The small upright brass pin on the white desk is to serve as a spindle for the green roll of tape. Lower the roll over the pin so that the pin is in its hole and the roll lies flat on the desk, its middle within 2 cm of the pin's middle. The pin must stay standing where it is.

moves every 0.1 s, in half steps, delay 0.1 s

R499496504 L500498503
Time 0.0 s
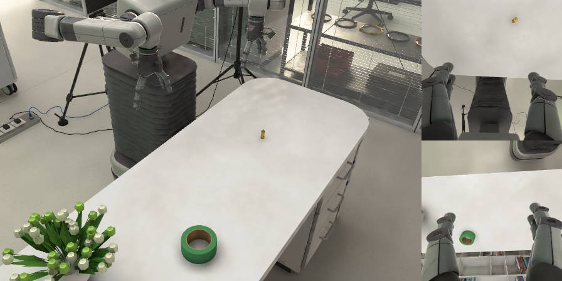C538 R455677534500600500559500581126t500425646i512574647m488574647e367631569 L545684619500600500442500419126t500575645i512426647m488426647e565651708

R500502503 L500502503
R500514503e510502501 L500516503e505524491
R502532501e511518502 L502532501e512546489
R503546500502500501500e511536499 L504550501502500501500e519564485
R503552500e511546496 L506554500e520566486
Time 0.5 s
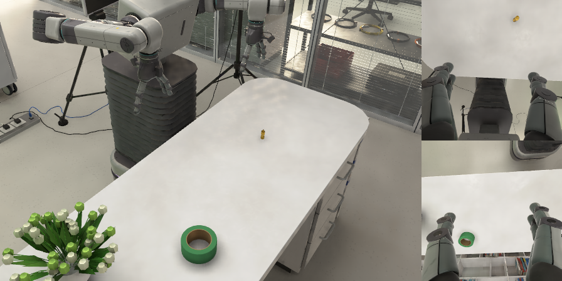C538 R455684534500600501559500581126t500425646i512574647m488574647e369635570 L546691619499600501441500419126t500575645i512426647m488426647e567660707

R499550502e508548497 L502552501e519564487
R496542505e508548497 L496542505500500500500e519560487
R496534505499500502500e510544498 L496534505e517554486
R499536504e513542498 L497536503e519556485
R500542503e513548498 L500544503e520564483
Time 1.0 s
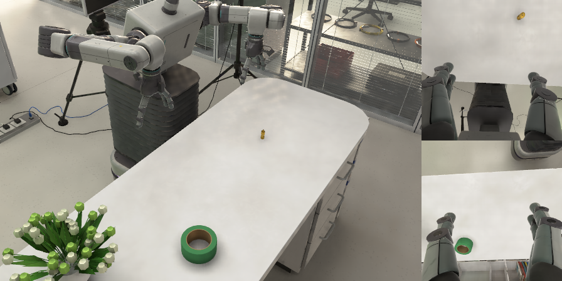C538 R456698533499600501559500581126t500425646i512574647m488574647e369648570 L546705619499600501442500419126t500575645i512426647m488426647e573675704

R500542503e511550499 L502542501e520564483
R497538503e509548502 L500538503e520560483
R496534505e509546505 L497534503e519560482
R496536505e509546505 L496536505e520562480
R496534505e511540509 L496534505e520560480
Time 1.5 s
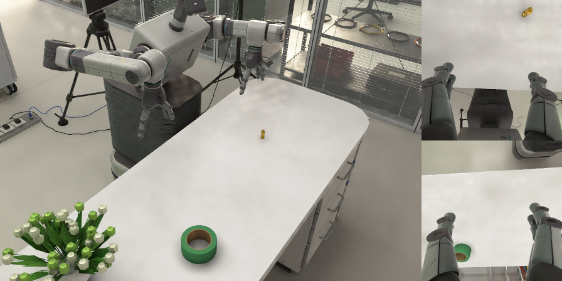C538 R456709533499600501559500581126t500425646i512574647m488574647e370661572 L546716619499600501442500419126t500575645i512426647m488426647e578691700

R496528505498500499500e511538512 L496526505e518558479
R495514506e511530515 L496514505498500499500e516548479
R495498506500500497500e508510512 L496496505
R495492506
hold
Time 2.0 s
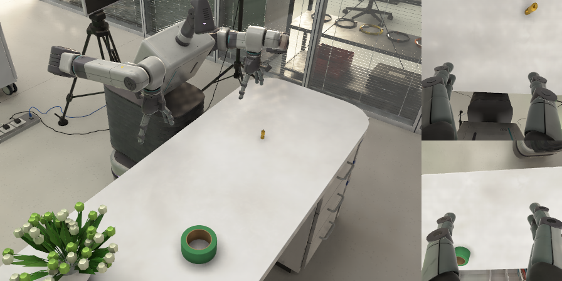C538 R455711534501600500559499581126t500425646i512574647m488574647e370667577 L546718619500600500442500419126t500575645i512426647m488426647e581699696

hold
hold
R511504478497504500500 L522502527e512490535
R519506453494508498500 L538498554e523472574
R531508431493512496500 L553496576e524460603
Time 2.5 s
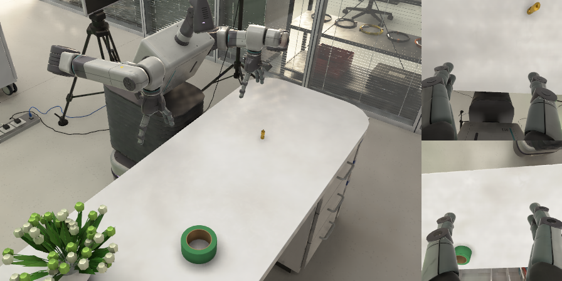C538 R457712529501600498561501579126t500425646i512574647m488574647e372666574 L549718624500600500442500419126t500575645i512426647m488426647e583696704

R536510420492514493500 L559500581e516460612
R538510408491516492500 L562496584e508456619
R535512411490516494500 L555500580e500464606
R538514408490516494500 L548500566e497478585
R539510407490516494500 L536498550e496490560
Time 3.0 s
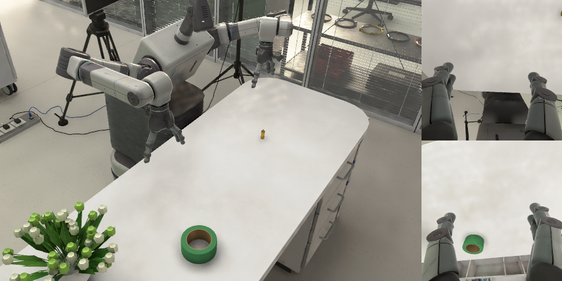C538 R468716503506599491572502569126t500425646i512574647m488574647e385664564 L564719645500600500442500419126t500575645i512426647m488426647e584686733

R538512408490516494500 L520498528e499502526
R538508408488516492500
R535514411488516492500
R538514408488516492500
R539512407488516492500
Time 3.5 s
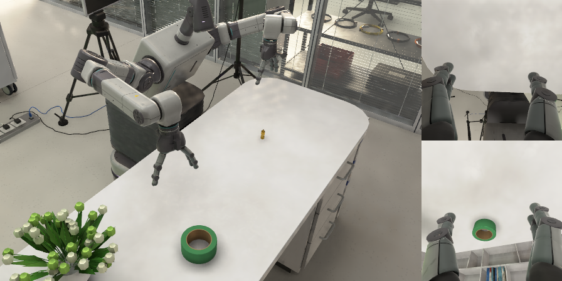C538 R479720478510598482582503557126t500425646i512574647m488574647e402663556 L566718647500600500442500419126t500575645i512426647m488426647e584686737

R539512409488514492500
R539512412488514492500
R541514411490516494500
R541514411490516494500
R538518411488516492500
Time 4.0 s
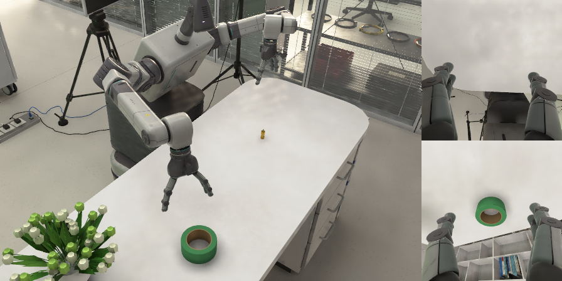C538 R489724456512596474589502546126t500425646i512574647m488574647e424669549 L566718647500600500442500419126t500575645i512426647m488426647e584686737

R534524418488516492500
R531528431490514494500
R523534459491510495500
R512534484493506496500
R503518497
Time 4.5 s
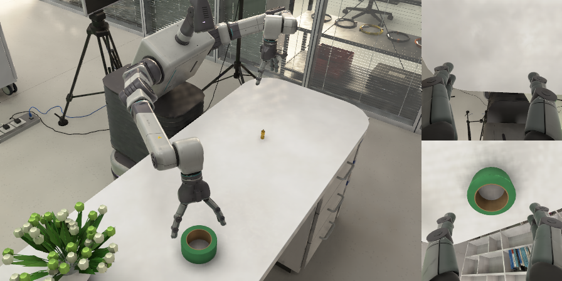C538 R496733441513593466593500536126t500425646i512574647m488574647e439682544 L566718647500600500442500419126t500575645i512426647m488426647e584686737

hold
hold
L500500503
hold
R498494506500502500500
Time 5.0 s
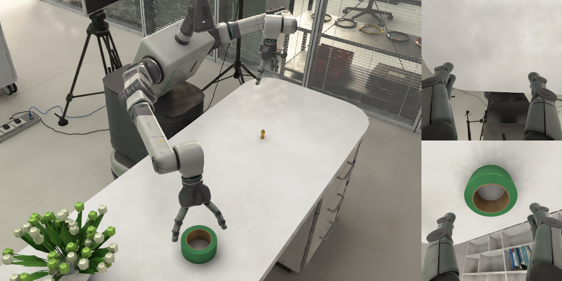C538 R496734440513593465593500536126t500425646i512574647m488574647e439683544 L566719647500600500442500419126t500575645i512426647m488426647e584686737

L499496504
R499496507
L499496504
R498496506
hold
hold
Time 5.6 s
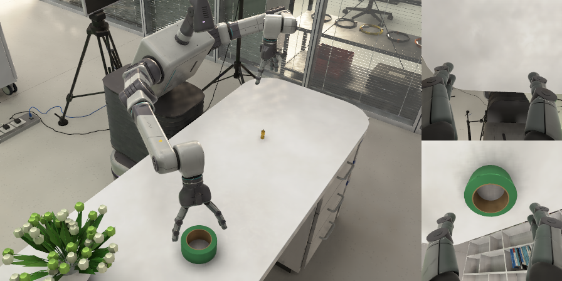C538 R496734440513593465594500535126t500425646i512574647m488574647e440683544 L566718648500600500442500419126t500575645i512426647m488426647e584686737

R498520499
R501544493
R500562494
R499558502
R498542506
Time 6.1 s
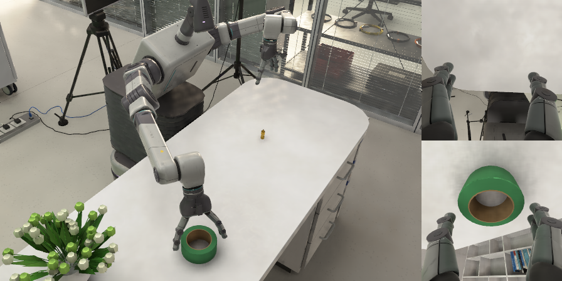C538 R496745438513593466594500535126t500425646i512574647m488574647e441688542 L566719648500600500442500419126t500575645i512426647m488426647e584686737

R496528507
R498514506
R498502506
hold
hold
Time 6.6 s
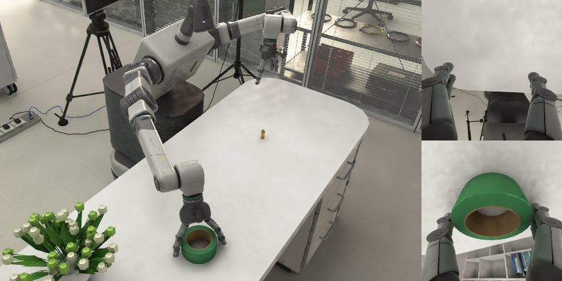C538 R496750439513593466594500535126t500425646i512574647m488574647e440689542 L566718648500600500442500419126t500575645i512426647m488426647e584686737

Rt500503500i500498500m500498500
Rt500508500i500492500m500492500
Rt500512500i500488500m500488500
Rt500511500i500489500m500489500
Rt500508499i500490499m500490499
Rt500506500i500489500m500489500
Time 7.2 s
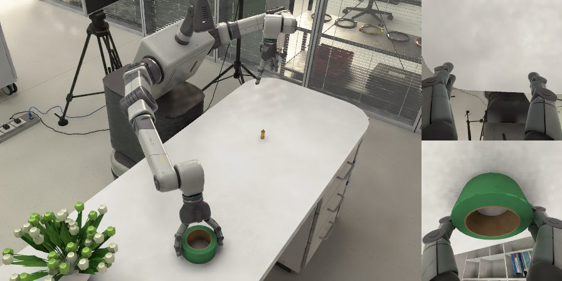C538 R496750439513593466594500535103t500440646i512560647m488559647e440689542 L566718648500600500442500419126t500575645i512426647m488426647e584686737

Rt500505500i500502500m500489500
Rt500499501i500496500m500498500
Rt500511503i500485502m500491501
Rt500524502i500476501m500482501
Rt500529501i500474501m500479500
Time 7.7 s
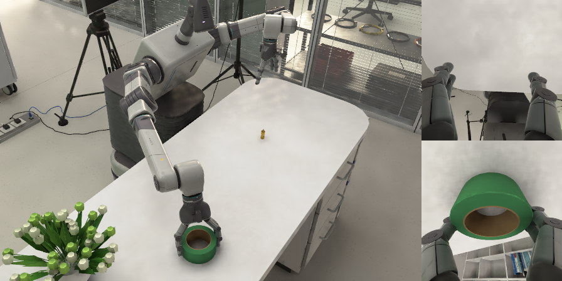C538 R496750439513593466594500535097t500442647i512558647m488553647e440689542 L566718648500600500442500419126t500575645i512426647m488426647e584686737

Rt500529499i500470499m500475499
R498494506t500528499
R499480504i500469499m500474499
R499462507
R502438513
R506422521
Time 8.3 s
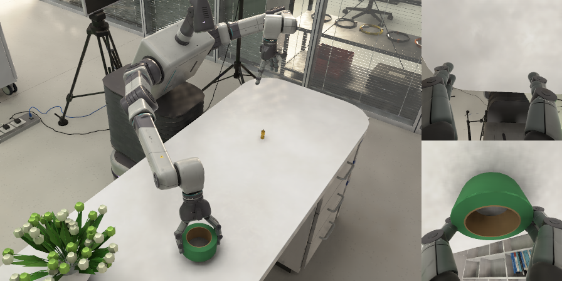C538 R496744439513593466594500535095t500444646i512558647m488553647e440687543 L566718648500600500442500419126t500575645i512426647m488426647e584686737

R512428535
R516452546
R509476535
R504488517
R499496504500500500500
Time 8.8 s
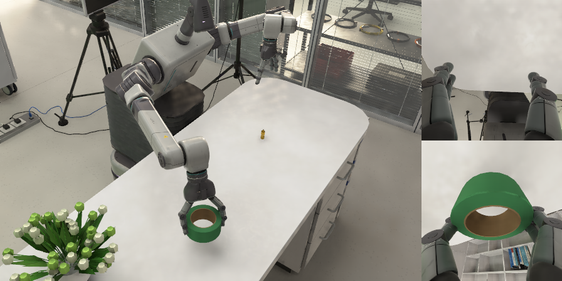C538 R499734446513593465594500535095t500444646i512558647m488553647e437677545 L566718648500600500442500419126t500575645i512426647m488426647e584686737

R499496504
hold
hold
hold
hold
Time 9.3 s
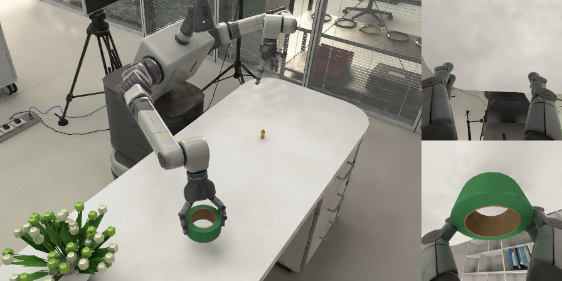C538 R499734445513593465593500536095t500444646i512558647m488553647e437677545 L566718648500600500442500419126t500575645i512426647m488426647e584686737

R498494506
R498490509
hold
hold
R498494506
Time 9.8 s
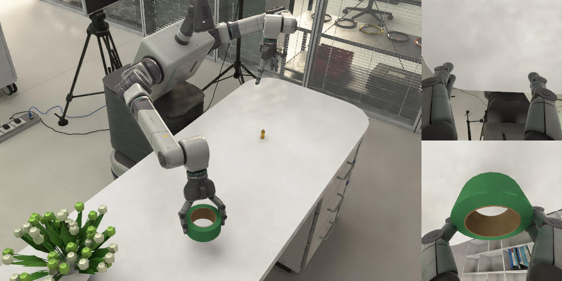C538 R499734446513593465593500536095t500444646i512558647m488553647e436676546 L566718648500600500442500419126t500575645i512426647m488426647e584686737

hold
R501492511500498500500
R515490537500492500500e493494502
R531486564500484500500
R544484586500478500500
R551482597500476500500
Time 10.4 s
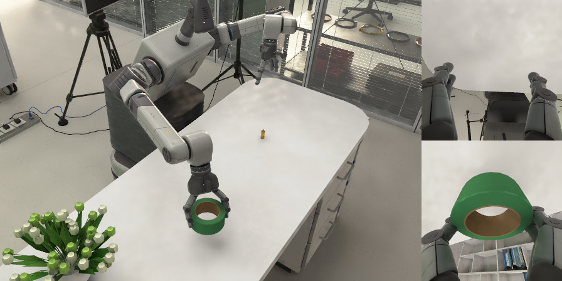C538 R506732459517593467588500547095t500444646i512558647m488553647e431671548 L566718648500600500442500419126t500575645i512426647m488426647e584686737

R552486601502476501500
R552488598502476501500
R553488597500474500500
R554488600501474498500
R554488600501476498500
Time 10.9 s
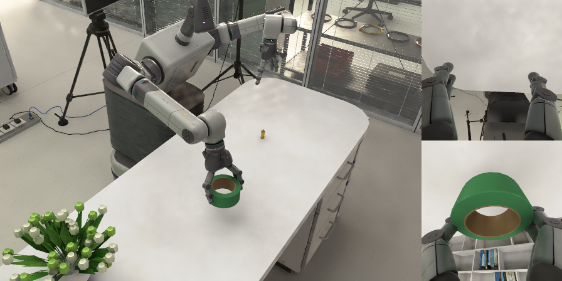C538 R519731482523593471577501564095t500444646i512558647m488553647e426662553 L566718648500600500442500419126t500575645i512426647m488426647e584686737

R552490598502476501500e506500500
R552492596502476501500e508510494
R550494594501474498500
R550494594501474498500e518504497
R552492601501474498500e521506494
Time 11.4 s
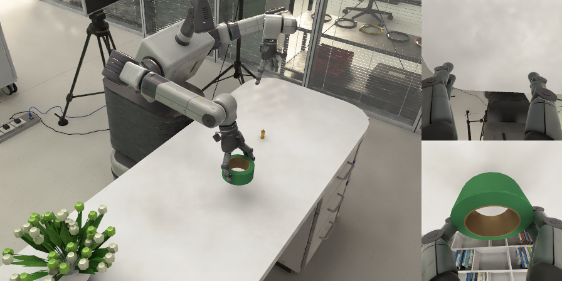C538 R532730508529593477561500579095t500444646i512558647m488553647e426661554 L566719648500600500442500419126t500575645i512426647m488426647e584687737

R549496599500476500500e528504498
R549498602500476500500e532508496
R549498599500474500500e535512493
R549498596501476498500e536516489
R546500596501476498500e542514491
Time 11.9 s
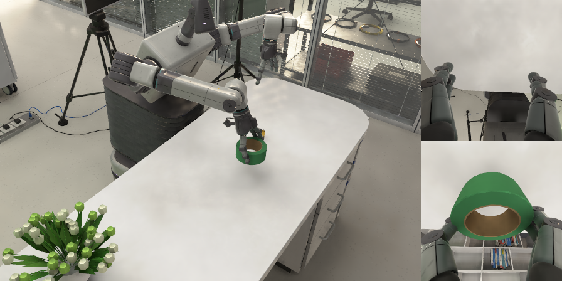C538 R546731534534593484542500591095t500444646i512558647m488553647e431662553 L566718648500600500442500419126t500575645i512426647m488426647e584687737

R544504599503476500500e546520490
R542508598500474500500e546520493
R537508591500476500500e545514497
R526506573500482500500e537514497
R517500557501488498500e529516494
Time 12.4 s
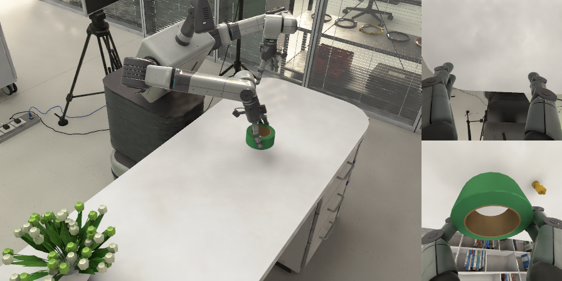C538 R556733558536593491522500597095t500444646i512558647m488553647e440665552 L566718648500600500442500419126t500575645i512426647m488426647e584687737

R505500531e519516493
R501494508501498498500
hold
hold
R499494502
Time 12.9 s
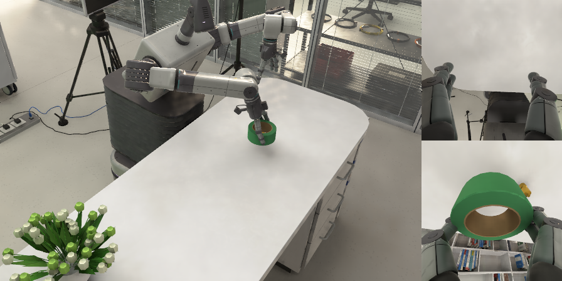C538 R557734562536593493520499598095t500444646i512558647m488553647e441666552 L566719648500600500442500419126t500575645i512426647m488426647e584686737

hold
R497494500
R497494500
hold
hold
R503494527e520504501
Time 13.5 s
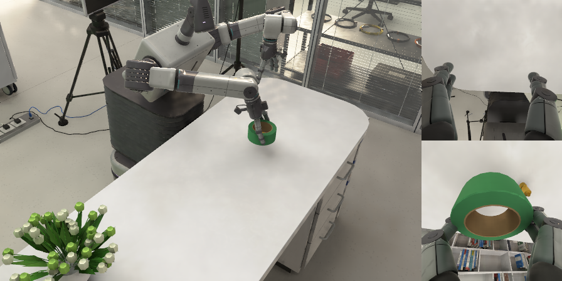C538 R557734562536593493520499598095t500444646i512558647m488553647e441666552 L566718648500600500442500419126t500575645i512426647m488426647e584686737

R511494555e530508502
R515496571e540510503
R515498571e541514501
R510500562e537510503
R506510548e534518501
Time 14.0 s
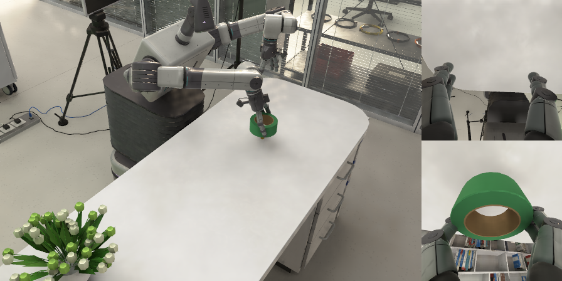C538 R560734577536593493520500598095t500444646i512558647m488553647e448667553 L566718648500600500442500419126t500575645i512426647m488426647e584686737

R503526530e527528494
R501544514e523534488
R500550506e518526492
R496548505e517520496
R495546503e517528493
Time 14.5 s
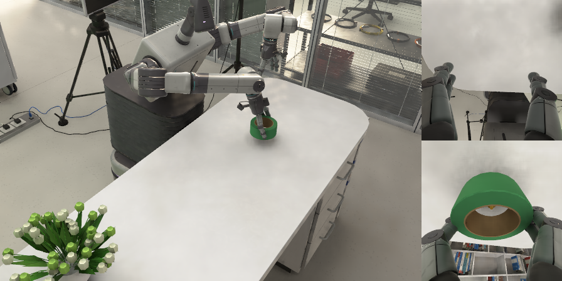C538 R560746581536593493520500598095t500444646i512558647m488553647e452673551 L565718648500600500442500419126t500575645i512426647m488426647e584687737

R500528500e512526492 L500496500e500498497
Re510516495
R496498502
hold
hold
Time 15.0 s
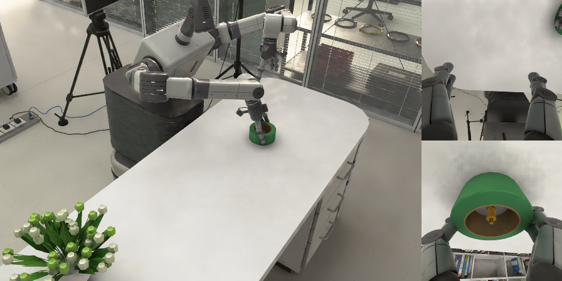C538 R560750581537593493520499598095t500444646i512558647m488553647e453676550 L565718648500600500442500419126t500575645i512426647m488426647e584685737

Rt500520500i500477500m500481499
R499498502t500507501i500492501m500493501
Rt500499500i500501500m500501500
Rt500499500i500501500m500501500
Rt500499500i500501500m500502500
Rt500499500i500502500m500502500
Rt500496500i500505500m500507500
Rt500489500i500511500m500515499
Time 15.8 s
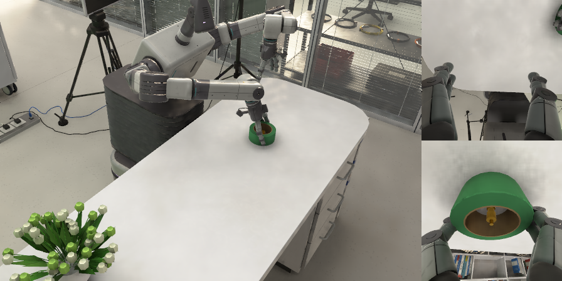C538 R560750581536593494520499598102t500440645i512562646m488557647e453676550 L566718648500600500442500419126t500575645i512426647m488426647e584685737

Rt500486500i500512500m500516500
Rt500491500m500510500
Rt500495500m500504500
hold
hold
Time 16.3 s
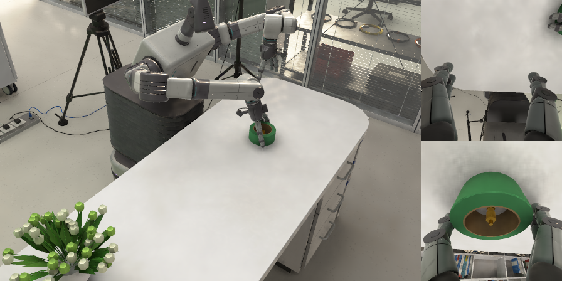C538 R560750581536593493520499598126t500425645i512575646m488574647e453676550 L566718648500600500442500419126t500575645i512426647m488426647e584685737

hold
R497494500
R497474500
R498450499
R500426500
R499414502e499484507
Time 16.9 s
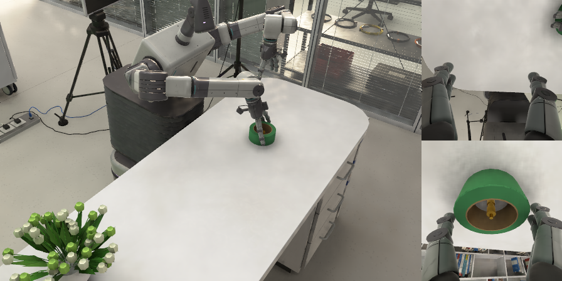C538 R560744581536593493520499598126t500425645i512575646m488574647e451673551 L566718648500600500442500419126t500575645i512426647m488426647e584685737

R500404503e501482508 Le504508495
R499406502e502480513
R499420502e505482512
R500434500e505486510
R499456502e506492508
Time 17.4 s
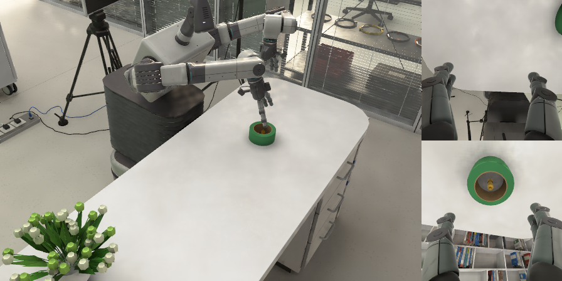C538 R561722581536593493520499598126t500425645i512575646m488574647e450667553 L566719648499600500442500419126t500575645i512426647m488426647e584686737

Le501502496
hold
hold
hold
hold
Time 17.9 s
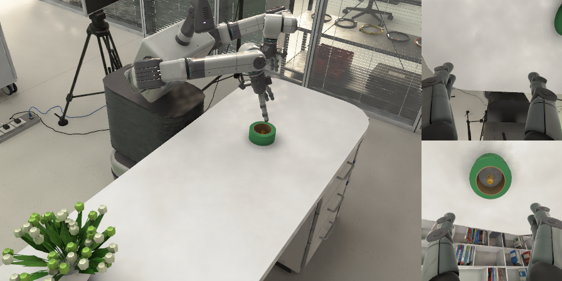C538 R561718581536593493520499598126t500425645i512575646m488574647e449666554 L566718648500600500442500419126t500575645i512426647m488426647e584686737

hold
hold
hold
hold
hold
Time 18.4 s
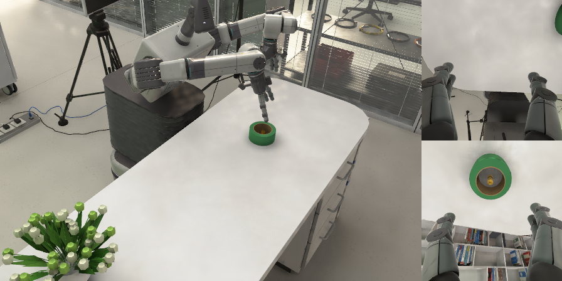C538 R561718581536593493520499598126t500425645i512575646m488574647e449666554 L566718648500600500442500419126t500575645i512426647m488426647e584686737

hold
hold
hold
hold
hold
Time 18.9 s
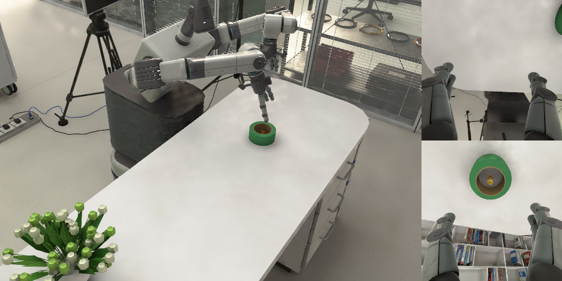C538 R561718581536593493520499598126t500425645i512575646m488574647e449666554 L566718648500600500442500419126t500575645i512426647m488426647e584686737

done
